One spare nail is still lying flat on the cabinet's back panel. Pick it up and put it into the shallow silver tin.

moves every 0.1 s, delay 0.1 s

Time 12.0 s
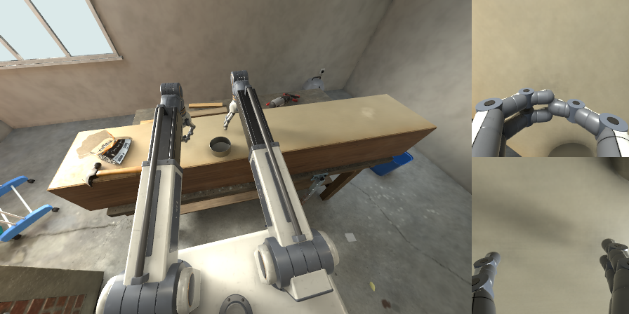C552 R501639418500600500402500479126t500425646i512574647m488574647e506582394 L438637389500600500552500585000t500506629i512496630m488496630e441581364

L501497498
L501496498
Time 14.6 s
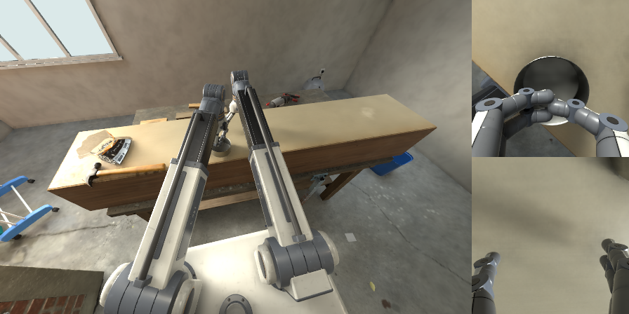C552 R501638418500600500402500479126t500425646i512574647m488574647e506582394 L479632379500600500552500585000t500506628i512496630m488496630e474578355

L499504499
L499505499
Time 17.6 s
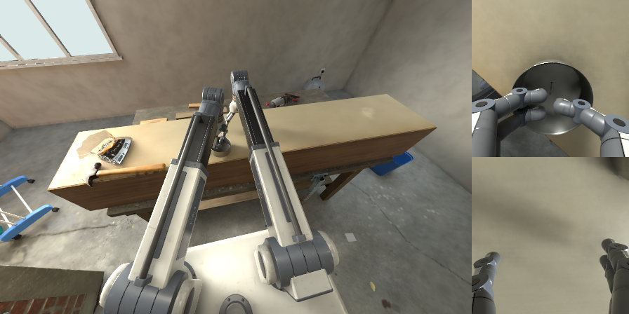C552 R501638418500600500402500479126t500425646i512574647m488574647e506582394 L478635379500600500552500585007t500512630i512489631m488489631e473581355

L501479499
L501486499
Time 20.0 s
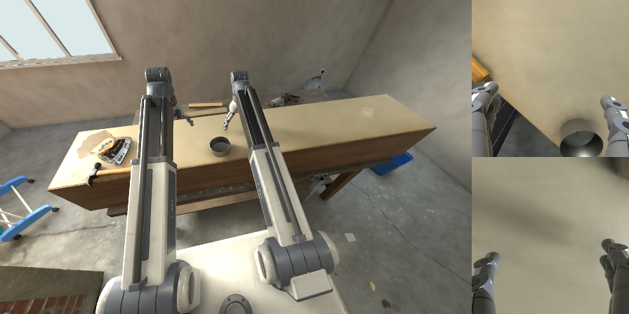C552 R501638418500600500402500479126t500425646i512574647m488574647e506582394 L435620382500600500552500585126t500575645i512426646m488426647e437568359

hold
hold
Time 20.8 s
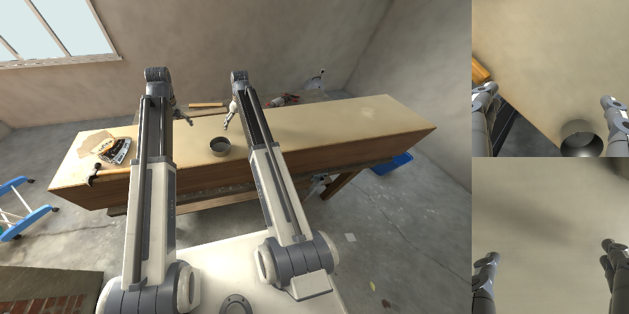C552 R501638418500600500402500479126t500425646i512574647m488574647e506582394 L434620382500600500552500585126t500575645i512426646m488426647e437568359

done
